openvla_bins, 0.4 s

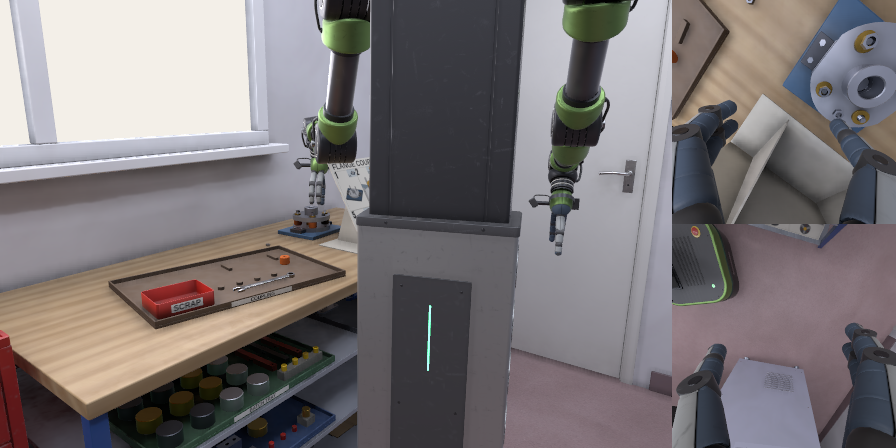R 632 55 1448, 1 97 23, 35 -22 91, 126, tips 0 -75 146, 12 74 147, -12 74 147. L -56 -78 1662, -3 100 1, 14 -1 99, 103, tips 0 61 146, 12 -59 147, -12 -59 147. Base. Camera 436, -1 -97 -23

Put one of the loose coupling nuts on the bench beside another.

128 128 128 128 128 128 255 128 128 128 128 128 128 128 128 128 110 126 148 141 143 132 141 128 116 128 128 141 128 128 141 128 128 128 128
